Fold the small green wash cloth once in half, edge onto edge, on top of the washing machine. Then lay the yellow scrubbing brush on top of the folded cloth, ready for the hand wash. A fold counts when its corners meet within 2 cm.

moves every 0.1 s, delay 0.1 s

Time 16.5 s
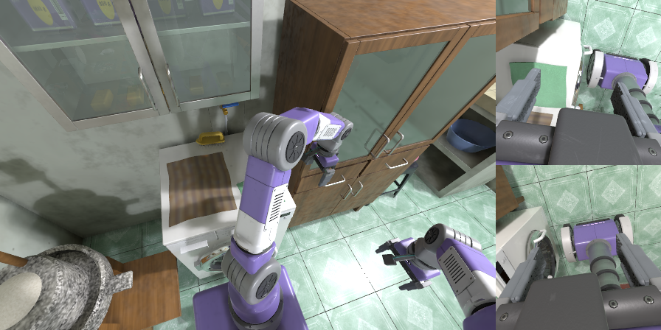C552 R610672288500600500529500404094e571579233 L565659367500600500529500404094e513569322

hold
L499501500500498500500
L496504501500494500500
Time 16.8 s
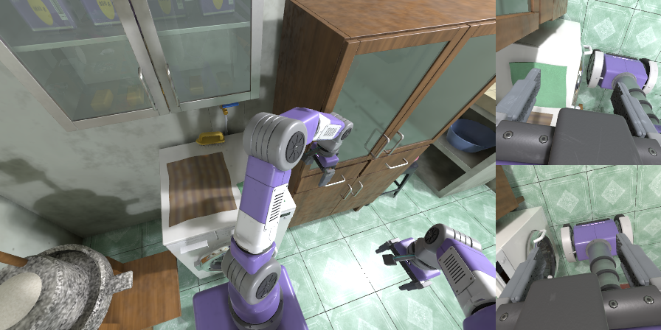C552 R610672288500600500529500404094e571579233 L565659367500600500530500404094e513569322

L494507502500490500500
L492509502500487500500
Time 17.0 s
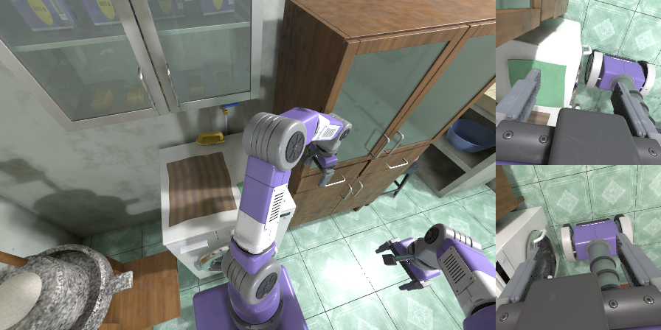C552 R610672288500600500529500404094e571579233 L563660367500600500535500406094e513569322

L490510502500484501500
L490511502500483501500
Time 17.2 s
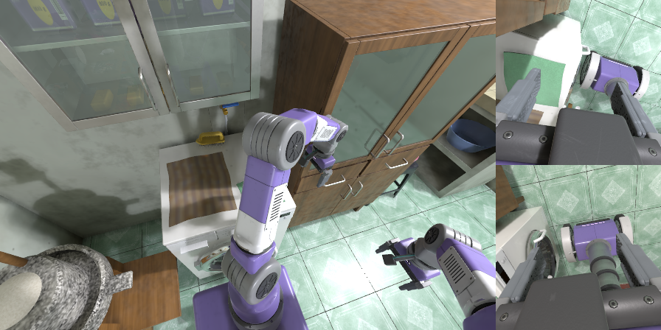C552 R610672288500600500529500404094e571579233 L562663368500600500545500411094e513569322

L490511502500482500500
L489511502501482500500
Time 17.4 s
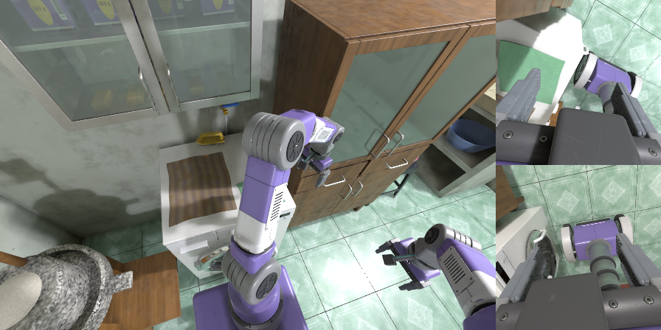C552 R610672288500600500529500404094e571579233 L559665368499600500557500418094e513569323

L489511502501482500500
L489512502500482500500
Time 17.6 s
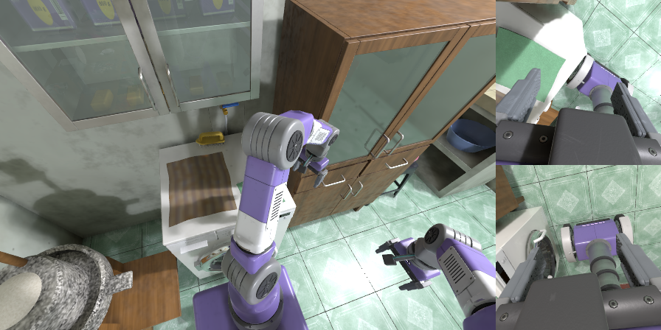C552 R610672288500600500529500404094e571579233 L557667369499600501568501427094e513569323

L489512503500482501500
L490511502500482501500
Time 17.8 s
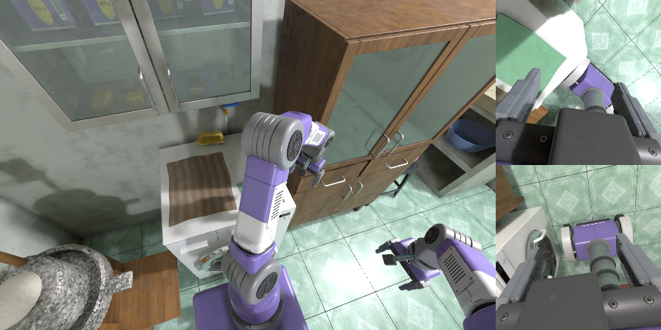C552 R610672288500600500529500404094e571579233 L554670369499600500578501437094e513570323

L490511502500482500500
L489511502500483500500
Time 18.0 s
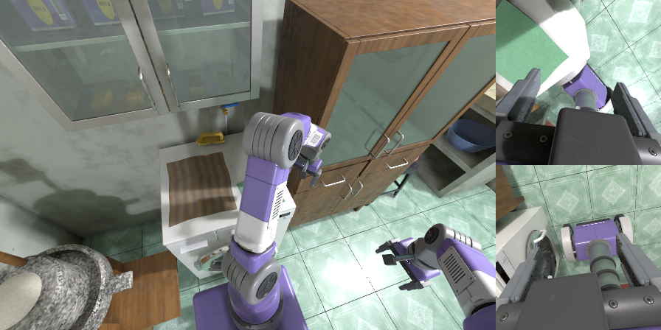C552 R610672288500600500529500404094e571579233 L552673370498600500586502449094e513570324

L489511502500483501500
L489512502500482501500
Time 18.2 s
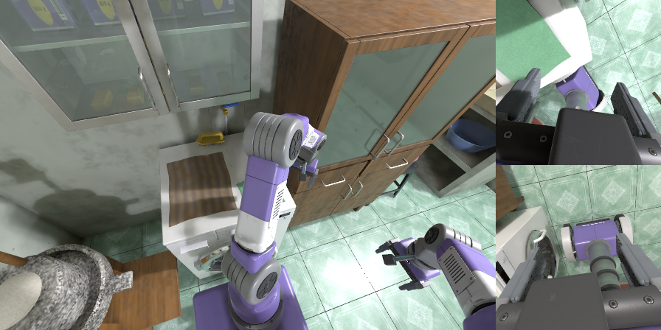C552 R610672288500600500529500404094e571579233 L550675370498600500592502461094e513570324

L489512503500482500500
L489511503501482500500
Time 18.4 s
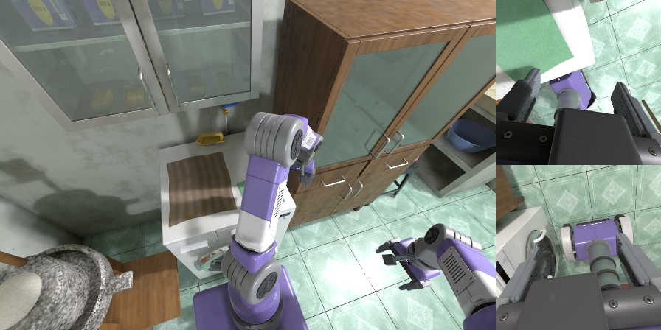C552 R610672288500600500529500404094e571579233 L547678371498600500597502474094e514571325

L489511502501482500500
L490511502500483500500
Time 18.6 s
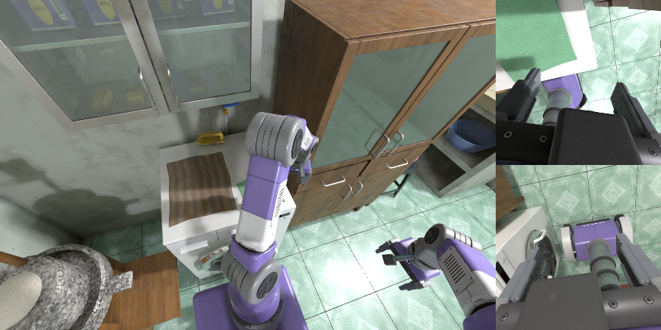C552 R610672288500600500529500404094e571579233 L545680371498600500599502488094e514572326

L489511503500482501500
L489512502500482501500
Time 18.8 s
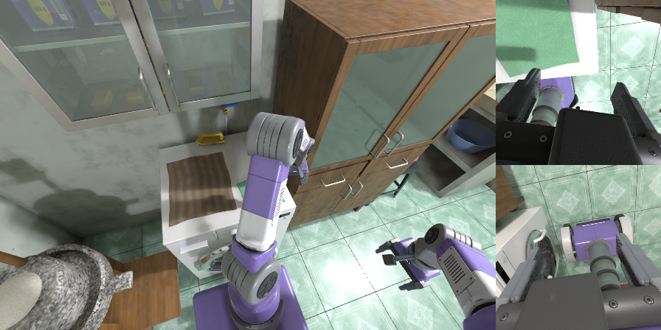C552 R610672288500600500529500404094e571579233 L542683372497600499600503501094e514572326

L490512502500483500500
L489511502500482500500
